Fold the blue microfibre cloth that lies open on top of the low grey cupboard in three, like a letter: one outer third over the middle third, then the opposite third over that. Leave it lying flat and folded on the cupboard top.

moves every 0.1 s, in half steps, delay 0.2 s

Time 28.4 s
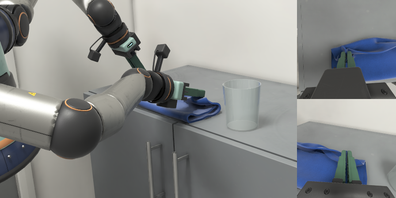C517 R527581522562534571575500434004e469559412 L494581562543586528555500417004e426500595

L500500500
hold
hold
R506484506 L506486506496500506500
R514468510498500502500 L514470514492500514500
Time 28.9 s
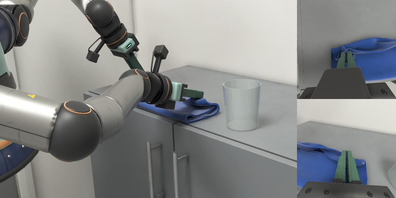C517 R527582522562534571575500434004e469559412 L494582562543586528555500417004e426500595

R524456518498502502500 L526458524486500524500
R534452524498504502500 L536454530482500528500
R542456532498504502500 L544460538482500530500
R550466536 L548470542482502530500
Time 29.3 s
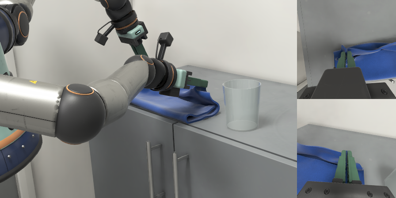C517 R532573526563535569574500433004e471550417 L499573567528594519556500417004e425498593

R552482538498502500500 L550484544482502528500
R550490536498504502500 L548492544482500524500
R540496528 L540498536486500520500
R530500520498502500500 L532500528490500514500
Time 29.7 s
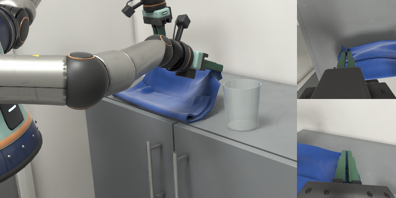C517 R543568534564537567572500431004e471542431 L510569575507600505554500416004e437498590

R518500510 L518500516
hold
hold
hold
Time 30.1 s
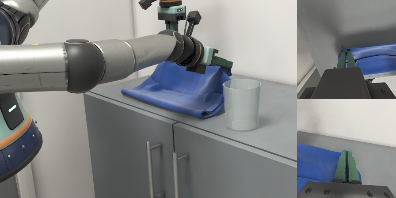C517 R547568537564538566572500430004e469540438 L515569578501600500554500416005e443499587

L500502500500500502500
R500504500 L500504500500500500500
R498518498 L498516498506498494500
R494532496502498498500 L494530496510498486500
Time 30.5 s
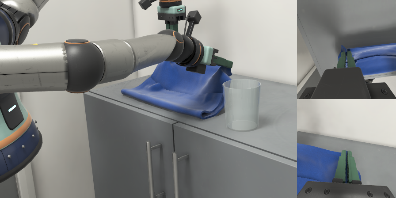C517 R548568537564538566572500430004e469540438 L515569578501600500554500416005e444499587

R484542486502496498500 L482538486514498478500
R472542476502494498500e508534450 L470536476516498474500
R460530468 L460526464518500474500
R454520464502496500500 L454516460518500474500
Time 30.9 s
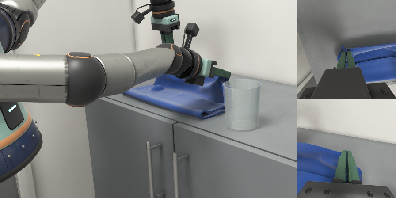C517 R543577533563536569574500432004e470547432 L510577575518598513556500417004e435500592

R452512462502494500500 L452508460518498474500e460478500
R450510462502494498500 L450504460516498476500
R452508464502496498500 L452504462512498482490
R456508468 L456508466506498488500
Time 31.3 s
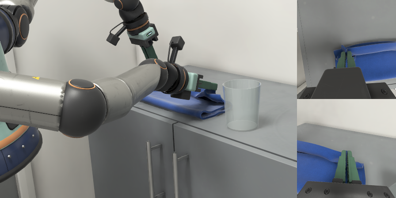C517 R534579526562535571575500434004e470555418 L500579568534591524556501417004e426496592

R466506474 L464508474
R474506482500498500500 L474506480
R484504490e498502484 L486504490
Re502494494 L496502498
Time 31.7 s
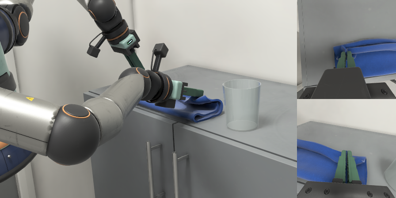C517 R525581519561534572576500435004e468560409 L492580562539588527557500418004e425495592

hold
hold
hold
L500500500502500498500
hold
